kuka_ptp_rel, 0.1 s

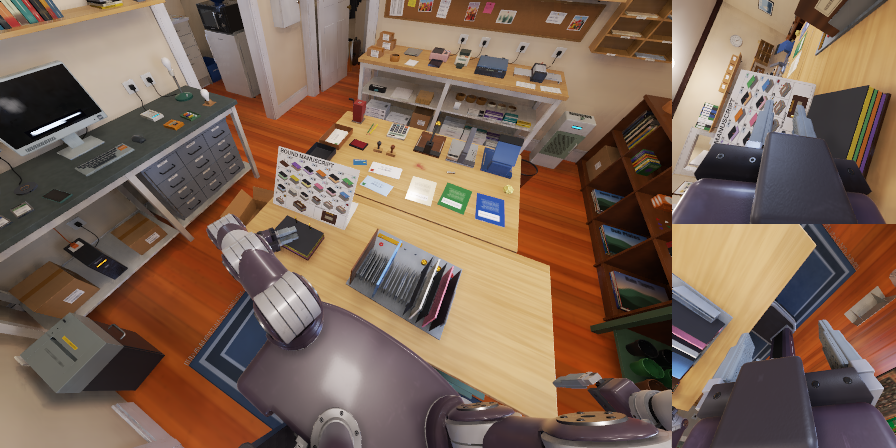R joints 50 11 17 122 0 29 -16, 254 -417 307, 1 -1 -100, -56 -83 0, 94. L joints 76 97 3 64 -108 -93 -61, 350 477 128, 85 -52 -4, -16 -18 -97, 30. Torso joints 901. Base. Head 33 54. Camera 2 42 914, 50 32 -81, 54 -84 0

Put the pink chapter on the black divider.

R: PTP_REL {A1 0.00, A2 0.46, A3 -1.04, A4 0.60, A5 0.00, A6 -0.01, A7 0.00}
L: PTP_REL {A1 -3.52, A2 -1.20, A3 -3.44, A4 6.94, A5 5.41, A6 1.90, A7 0.10}
